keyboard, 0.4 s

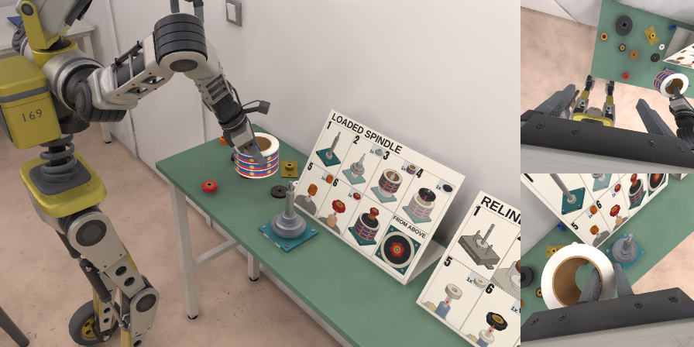R 4 675 1015, 49 87 8, 16 0 -99, 25. L -201 422 1307, 0 100 0, 63 0 -78, 110. Base. Camera 893, 0 58 81, 100 0 0

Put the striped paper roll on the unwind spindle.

R> d24 r45 s47 e16 x25
